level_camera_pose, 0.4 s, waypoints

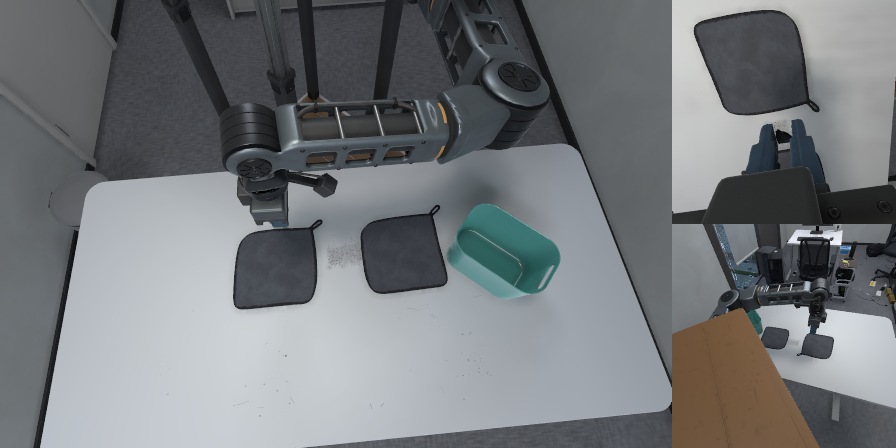R -105 590 250, 0 100 0, -6 0 100, 16. Camera 777, -1 93 37, 100 1 0
R474647313500600500494500600016

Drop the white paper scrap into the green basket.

R512645307500600500494500600015
